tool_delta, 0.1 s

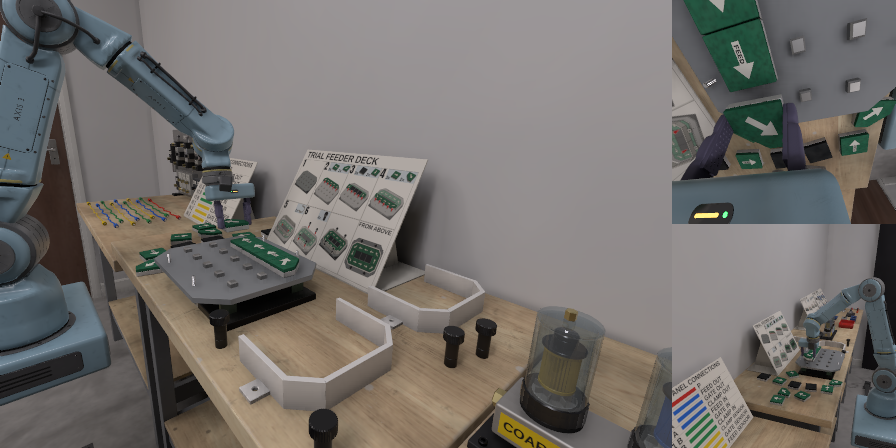R -253 205 765, 11 98 -16, -77 -2 -64, 54. Base. Camera 315, 1 26 97, 100 -2 0

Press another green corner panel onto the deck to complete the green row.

R506496506500501498491
